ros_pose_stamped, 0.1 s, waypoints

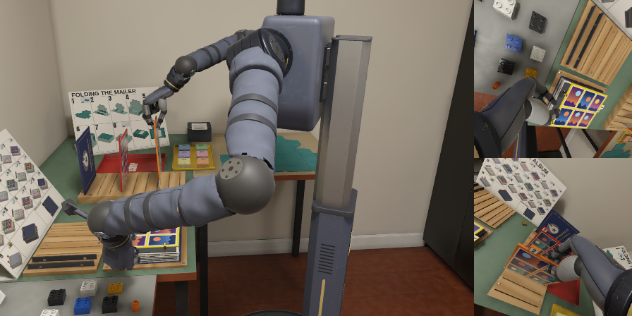R 515 -102 256, 1 1 -100, 90 43 1, 0, tips 15 40 124, 24 52 126, 6 54 125, -10 42 56, -22 42 52. L 338 343 90, 9 -94 -32, -23 -33 92, 0, tips 15 -36 124, 16 -59 125, 6 -43 69, -10 -41 63, -22 -39 56. Base. Camera -174 1056 631, 30 -89 -35, -94 -33 2
right_pose: {position: {x: 0.5149, y: -0.1015, z: 0.2557}, orientation: {x: 0.535, y: 0.845, z: 0.007, w: 0.001}}
right_gripper: {position: 0.0000}
right_thumb: {thumb_x: 0.0149, thumb_y: 0.0396, thumb_z: 0.1236}
right_index: {index_x: 0.0241, index_y: 0.0523, index_z: 0.1256}
right_middle: {middle_x: 0.0057, middle_y: 0.0536, middle_z: 0.1249}
right_ring: {ring_x: -0.0102, ring_y: 0.0419, ring_z: 0.0563}
right_little: {little_x: -0.0216, little_y: 0.0416, little_z: 0.0515}
left_pose: {position: {x: 0.3378, y: 0.3425, z: 0.0898}, orientation: {x: 0.809, y: -0.067, z: 0.106, w: 0.575}}
left_gripper: {position: 0.0003}
left_thumb: {thumb_x: 0.0152, thumb_y: -0.0356, thumb_z: 0.1241}
left_index: {index_x: 0.0158, index_y: -0.0586, index_z: 0.1254}
left_middle: {middle_x: 0.0064, middle_y: -0.0434, middle_z: 0.0688}
left_ring: {ring_x: -0.0098, ring_y: -0.0406, ring_z: 0.0626}
left_little: {little_x: -0.0217, little_y: -0.0395, little_z: 0.0565}
base: {forward: 0.0000, left: 0.0000, turn_left: 0.000}

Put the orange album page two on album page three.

right_pose: {position: {x: 0.4685, y: 0.0034, z: 0.2696}, orientation: {x: 0.566, y: 0.824, z: 0.006, w: 0.002}}
right_gripper: {position: 0.0002}
right_thumb: {thumb_x: 0.0167, thumb_y: 0.0517, thumb_z: 0.1197}
right_index: {index_x: 0.0221, index_y: 0.0454, index_z: 0.1228}
right_middle: {middle_x: 0.0054, middle_y: 0.0479, middle_z: 0.1221}
right_ring: {ring_x: -0.0096, ring_y: 0.0414, ring_z: 0.0565}
right_little: {little_x: -0.0213, little_y: 0.0417, little_z: 0.0514}
left_pose: {position: {x: 0.3709, y: 0.3603, z: 0.1057}, orientation: {x: 0.780, y: -0.338, z: 0.100, w: 0.518}}
left_gripper: {position: 0.0010}
left_thumb: {thumb_x: 0.0151, thumb_y: -0.0358, thumb_z: 0.1240}
left_index: {index_x: 0.0154, index_y: -0.0589, index_z: 0.1258}
left_middle: {middle_x: 0.0064, middle_y: -0.0434, middle_z: 0.0738}
left_ring: {ring_x: -0.0098, ring_y: -0.0406, ring_z: 0.0646}
left_little: {little_x: -0.0217, little_y: -0.0395, little_z: 0.0585}
base: {forward: 0.0000, left: 0.0001, turn_left: 0.001}
